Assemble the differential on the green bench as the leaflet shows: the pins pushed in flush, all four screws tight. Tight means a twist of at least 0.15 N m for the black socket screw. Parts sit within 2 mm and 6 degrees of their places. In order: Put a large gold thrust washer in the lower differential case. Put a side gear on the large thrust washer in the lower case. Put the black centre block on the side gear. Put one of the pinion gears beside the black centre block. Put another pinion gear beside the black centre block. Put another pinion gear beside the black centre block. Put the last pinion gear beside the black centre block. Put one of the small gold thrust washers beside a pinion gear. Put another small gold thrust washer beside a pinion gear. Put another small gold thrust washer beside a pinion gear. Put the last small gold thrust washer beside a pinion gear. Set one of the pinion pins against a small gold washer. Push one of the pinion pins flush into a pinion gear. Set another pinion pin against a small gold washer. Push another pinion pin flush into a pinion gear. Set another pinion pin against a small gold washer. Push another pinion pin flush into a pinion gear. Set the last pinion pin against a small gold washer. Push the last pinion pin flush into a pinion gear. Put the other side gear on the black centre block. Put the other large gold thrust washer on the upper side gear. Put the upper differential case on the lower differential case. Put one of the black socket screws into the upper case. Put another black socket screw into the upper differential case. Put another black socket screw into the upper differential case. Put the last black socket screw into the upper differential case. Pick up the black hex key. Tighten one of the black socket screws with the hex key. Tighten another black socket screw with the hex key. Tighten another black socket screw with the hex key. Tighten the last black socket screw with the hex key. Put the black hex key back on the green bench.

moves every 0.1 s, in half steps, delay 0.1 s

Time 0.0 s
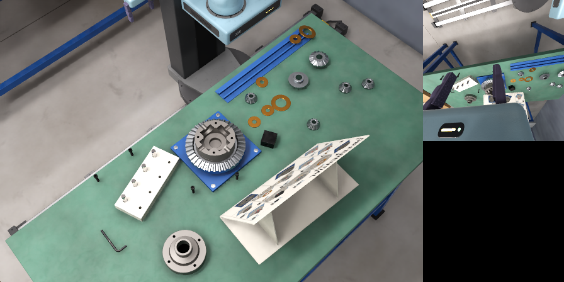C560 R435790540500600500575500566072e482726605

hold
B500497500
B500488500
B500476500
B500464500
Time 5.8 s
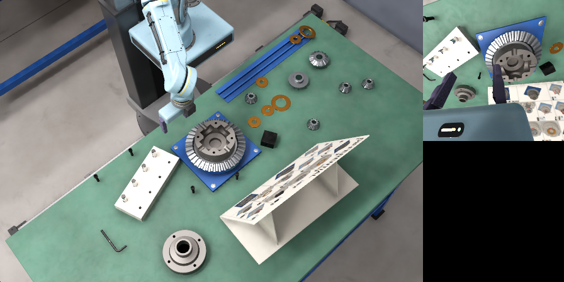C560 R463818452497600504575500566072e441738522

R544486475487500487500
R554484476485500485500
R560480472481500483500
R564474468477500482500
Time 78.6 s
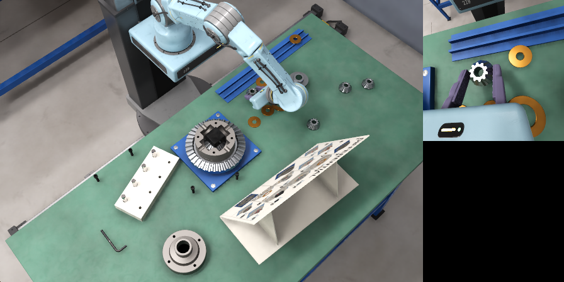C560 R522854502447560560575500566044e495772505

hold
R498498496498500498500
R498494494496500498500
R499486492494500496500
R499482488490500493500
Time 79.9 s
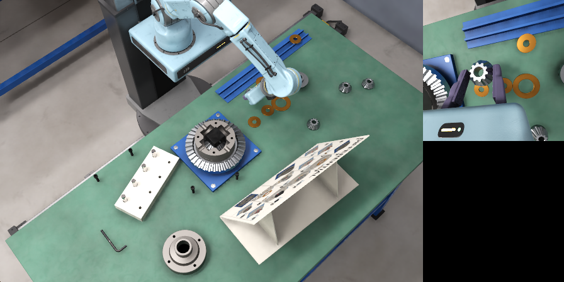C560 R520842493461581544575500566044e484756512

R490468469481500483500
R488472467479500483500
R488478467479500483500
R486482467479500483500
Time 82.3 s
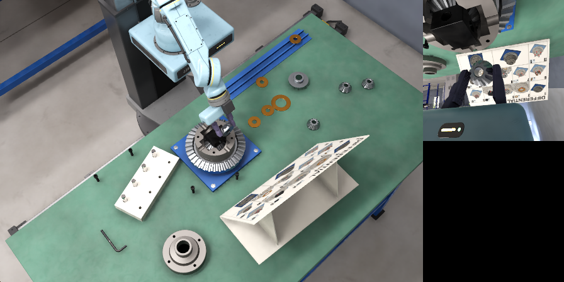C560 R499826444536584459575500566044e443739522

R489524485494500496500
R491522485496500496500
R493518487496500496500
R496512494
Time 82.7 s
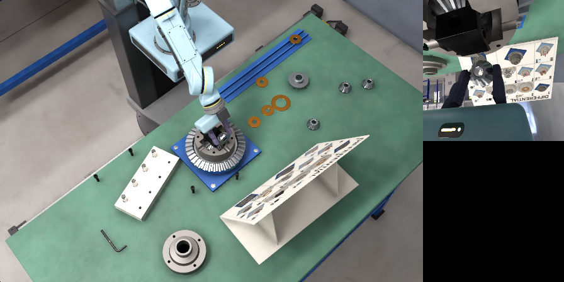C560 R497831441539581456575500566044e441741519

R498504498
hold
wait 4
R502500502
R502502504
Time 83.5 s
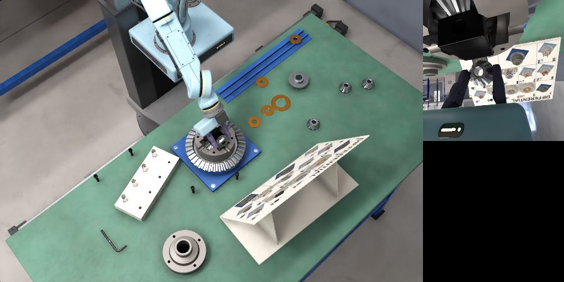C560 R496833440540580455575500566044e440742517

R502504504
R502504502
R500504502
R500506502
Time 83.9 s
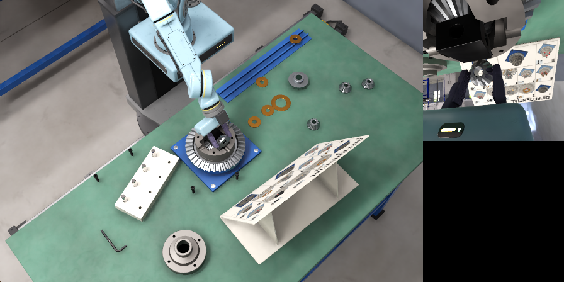C560 R497833441540580455575500566044e440742517

R500506500
R500506500
R498506500
R498506500
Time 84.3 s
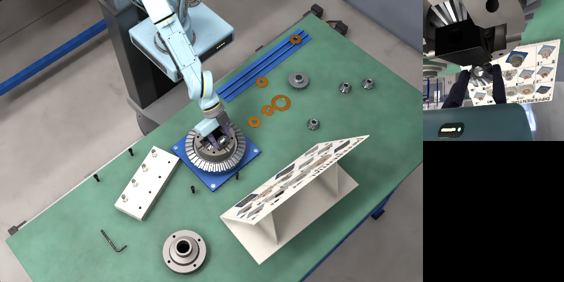C560 R496835441540580455575500566044e440743516

R500506500
R500504500
R500504502
R500504502
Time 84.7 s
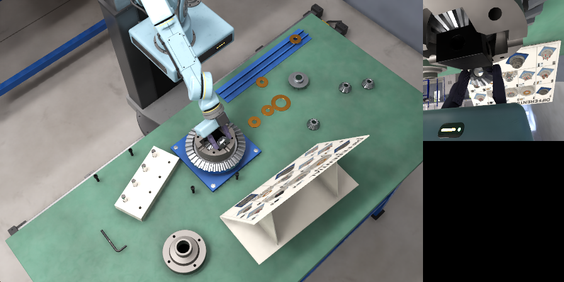C560 R496836441540580455575500566044e440743516

R502504502
R502504502
R500504500
R500504500
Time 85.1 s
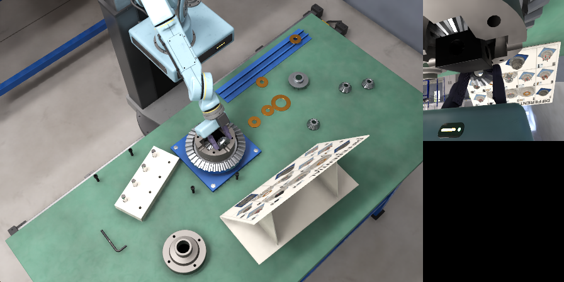C560 R497837441540580455575500566044e441743515

R500504500498500500500
R500504500
hold
hold
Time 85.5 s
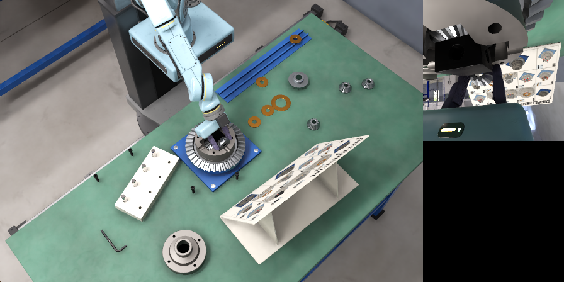C560 R497839441540580455575500566044e441744515

hold
R500500500500500500514
R500500500500500500507
hold
hold
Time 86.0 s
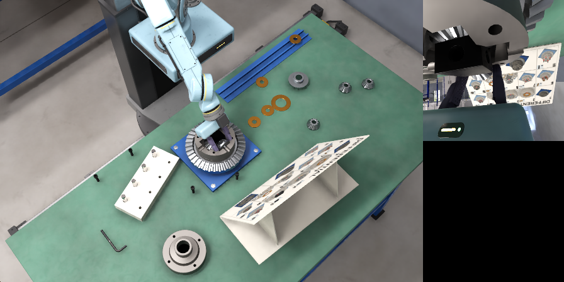C560 R497839441540580455575500566051e441744515

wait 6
R498494500
R498486500
R500478500502500502500
R504474502504498504500
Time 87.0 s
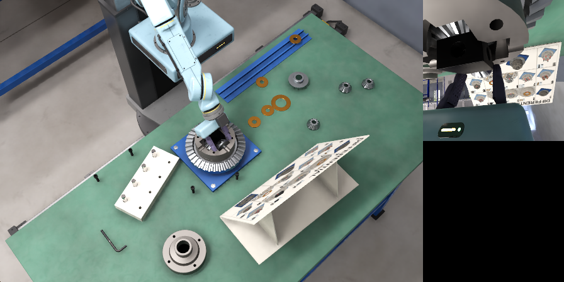C560 R496836441540580455575500566051e441743516

R506476502509496511500
R506478502517494517504
R508484501519492519500
R506486500519490521500
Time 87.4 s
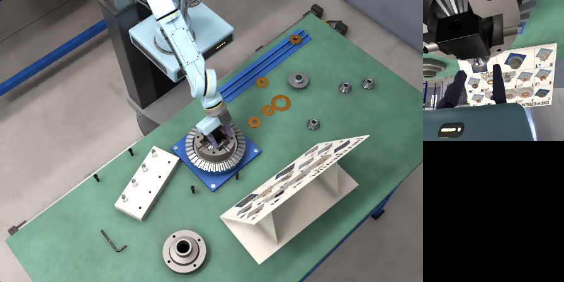C560 R497832442534586462573501568053e444741518

R504486502521490521500
R504484504521492521500
R504484502521492521500
R506486502519492519500
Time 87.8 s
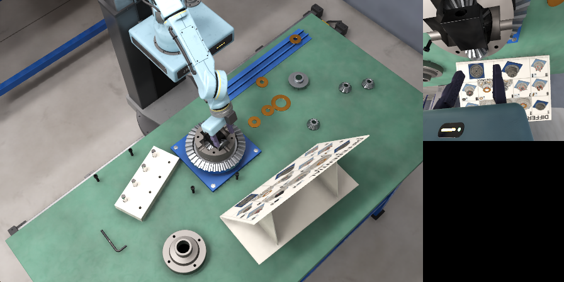C560 R498828442520596480567501574055e451744515

R502488502517492517503
R502488502513494515503
R502492502509496511503
R502494502507496509495
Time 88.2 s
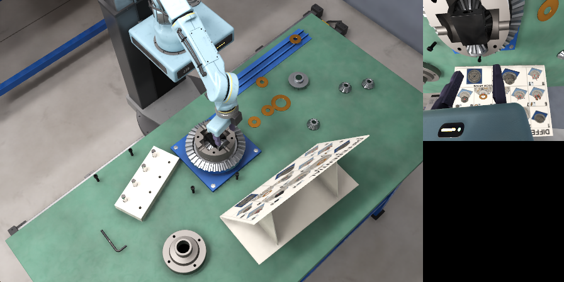C560 R499825443510599491564501577058e454746513

hold
R500498500
hold
hold
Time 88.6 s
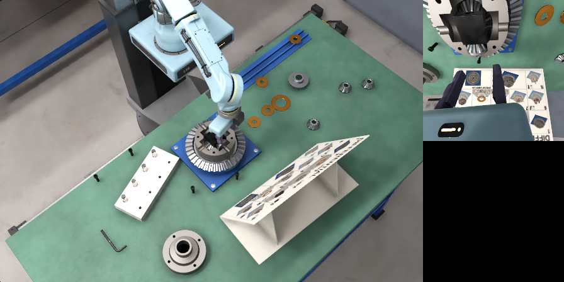C560 R499824443507600494562500578053e456747512

hold
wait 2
R508502503502498502500
R514502507502494504500
R519502509502490506500
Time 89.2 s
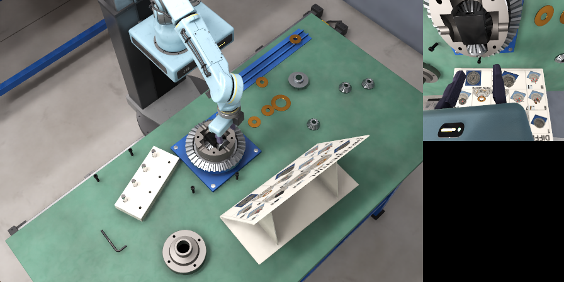C560 R500824443506600495562500579053e456747512

R523502512503488508500
R529506514503486512500
R533506516503484514500
R539502519505480514500
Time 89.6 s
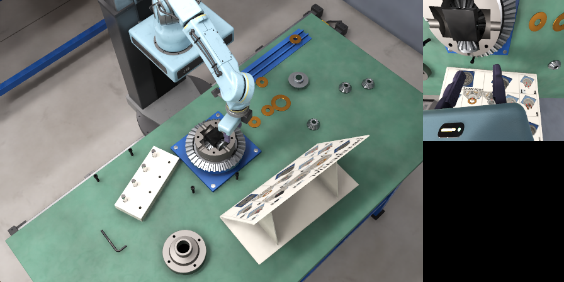C560 R505825446500600497554502584053e461748511

R545504521507478517500
R546508523507476519500
R546510523505476518500
R544510523505476516500
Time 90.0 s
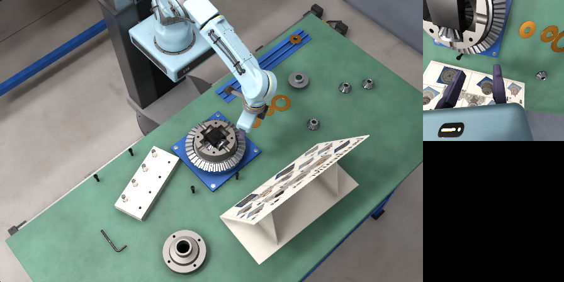C560 R516826451486599501537505593053e473753510

R544508523507476517504
R544506523507478519500
R548506525505476518500
R550506526505476518497
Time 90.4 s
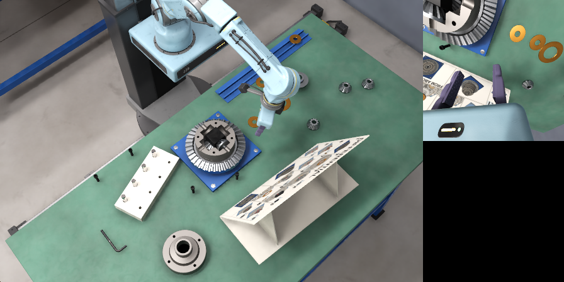C560 R526828456473596502519504598057e485758510

R546506523505476518500
R545510521505476518500
R543510521503476518500
R541510519499476518500
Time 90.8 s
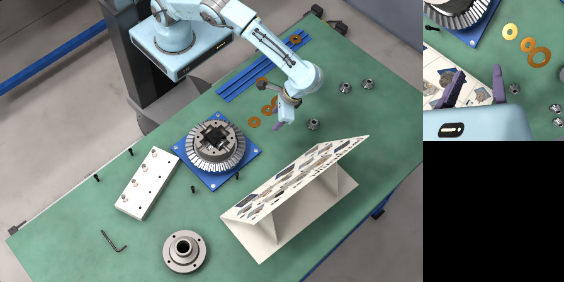C560 R536830461459591498500502600054e497765512

R537512517497474518500
R535516514495474516500
R533520512493476516500
R531520512493476518500e537524515
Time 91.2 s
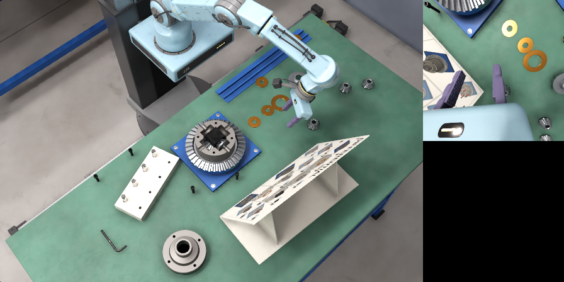C560 R544833464449585487481503598054e506769517

R533518512493476518500
R533516512493476516500
R533516514493476516500
R533518514493476518500
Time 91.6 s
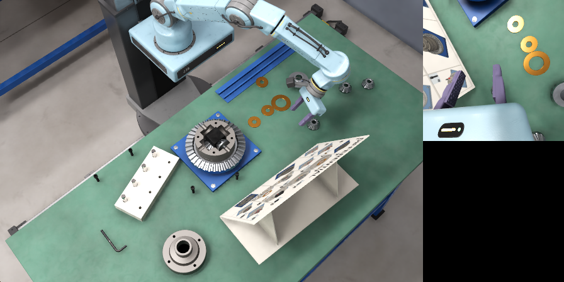C560 R551837467443577473463505593054e514774521

R535518516495474518500
R535518516495474518500
R533518514493476516500
R533526510493476516500
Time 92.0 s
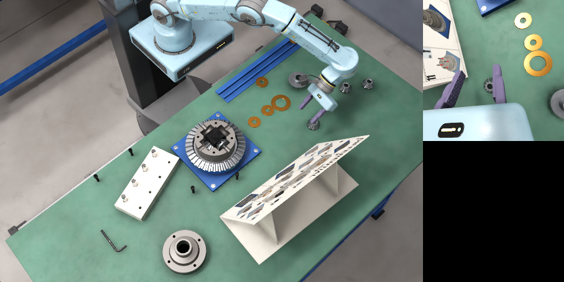C560 R558840470440569460447503585054e520778526

R530530508493478514500
R522540506495486510500
R510546501498494504500
R504544500
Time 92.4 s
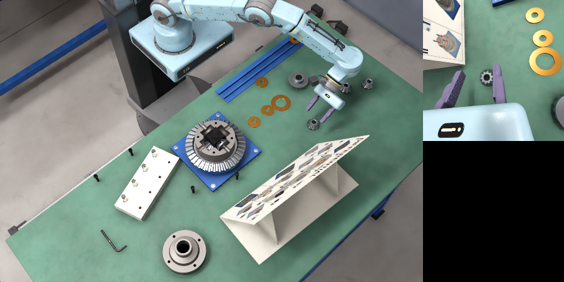C560 R565847472440561448435500576054e526785530

R500536500
R500526500
R500518500
R500510502
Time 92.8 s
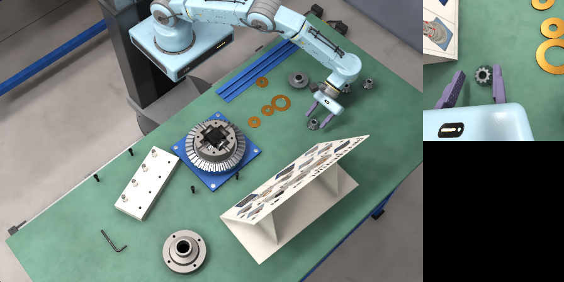C560 R565855472440560447434500575054e528790529

hold
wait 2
R500500500
R500504500
R500508502
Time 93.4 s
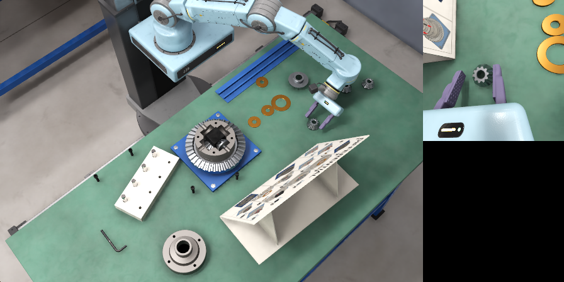C560 R565856472440560447434501575054e528790529

R500510504
R500510504
R502510502
R502508500
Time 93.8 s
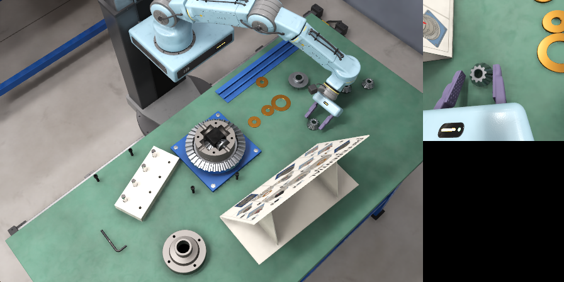C560 R565859473440560447434500575054e529791529

hold
R500504500
hold
R500504500
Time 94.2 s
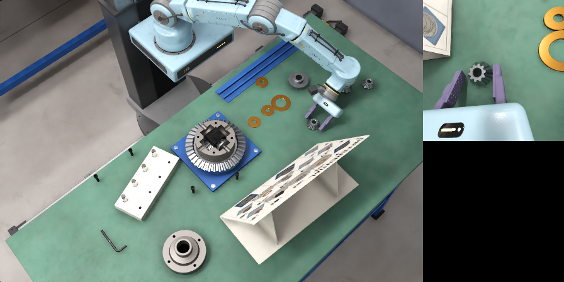C560 R565860473440560447434501575054e529792529

R498504500
R498506500
R500504500
hold
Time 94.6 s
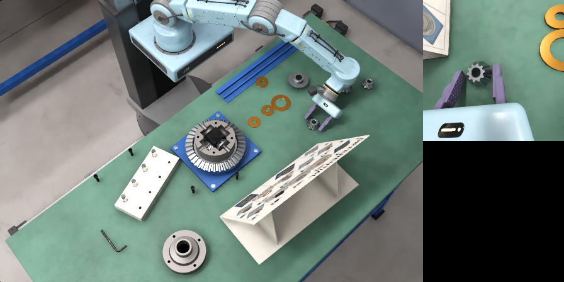C560 R565861473440560447434501575054e529792529

R502502500
Re498504494
R500500500
hold
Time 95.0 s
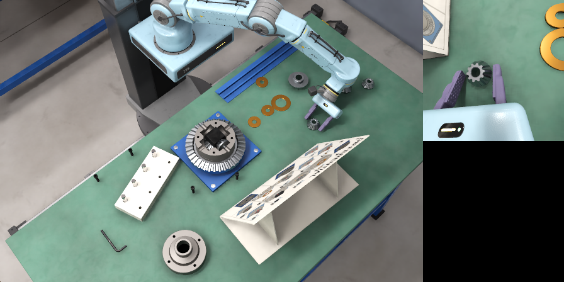C560 R565861473440560447434500575054e529793528

hold
hold
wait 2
R500500500500500500494
hold
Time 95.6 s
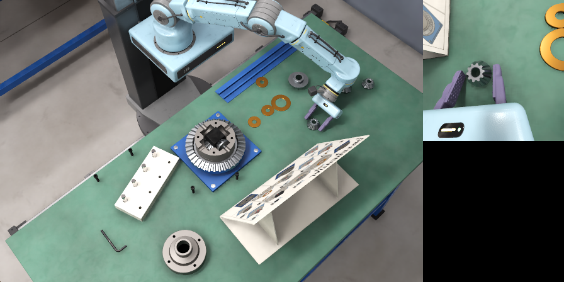C560 R565861473440560447434500575050e529792528

R502500500500500500494
hold
R500500500500500500497
R500500500500500500490
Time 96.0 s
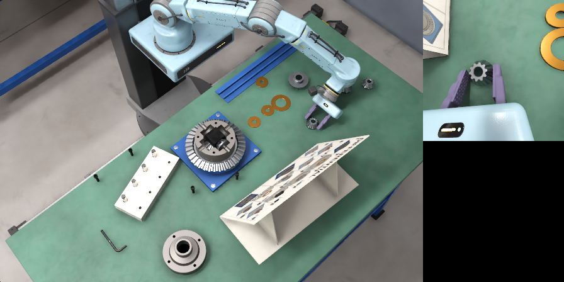C560 R565861473440560447434501575045e529793528

R500500500500500500490
R500500500500500500490
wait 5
R500496500
R498490500
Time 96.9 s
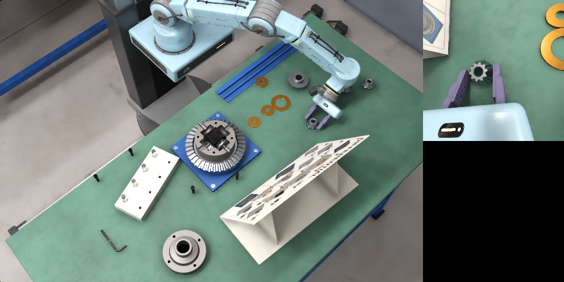C560 R565861473440560447434500575045e529793528

R498484500
R500482500
R502480500
R502480500
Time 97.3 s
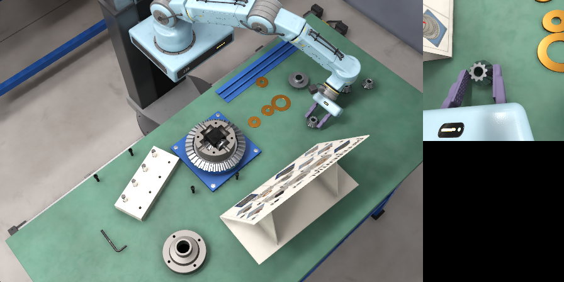C560 R565857473440560447434500575045e528790529

R500484500
R498490502
hold
hold
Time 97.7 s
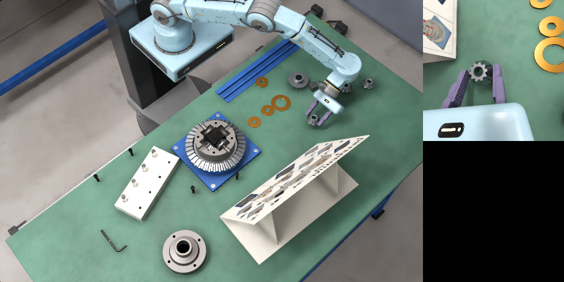C560 R565855473440560447434500575045e528789529

hold
R496496498502500498500
R492490497504500496500
R488484497504500494500
R486482497507500492500
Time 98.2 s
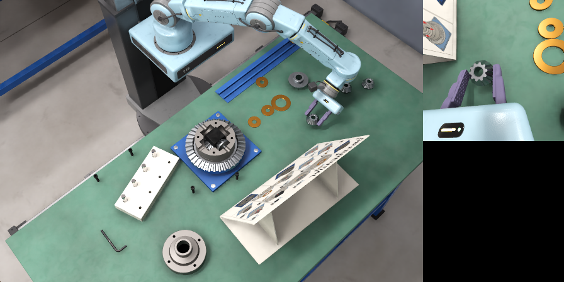C560 R564853473441563449434500575045e526785528

R480480495509500489500
R476478494511500487500
R474472496513500487500
R472468494513500485500
